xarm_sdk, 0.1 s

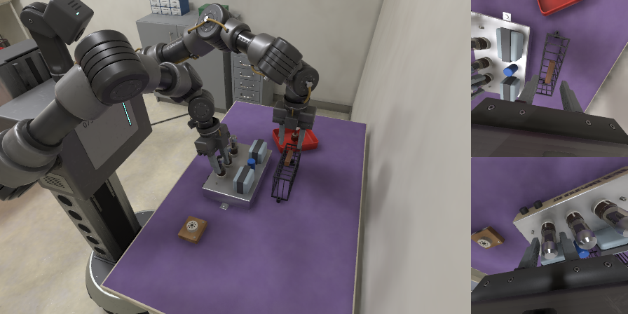R 450 73 97, 24 -5 -97, 19 98 0, 40. L 645 159 171, 0 0 -100, 100 -3 0, 44. Camera 723 -500 700, -27 69 -67, 94 34 -3
right.set_servo_cartesian([450.1, 73.2, 96.6, -179.7, 14.0, 169.4])
right.set_gripper_position(309)
left.set_servo_cartesian([644.5, 159.1, 171.3, -179.9, 0.3, 88.4])
left.set_gripper_position(338)

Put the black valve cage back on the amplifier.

right.set_servo_cartesian([450.3, 73.3, 98.4, -179.7, 13.9, 169.4])
left.set_servo_cartesian([644.7, 159.2, 169.0, -179.9, 0.3, 88.4])
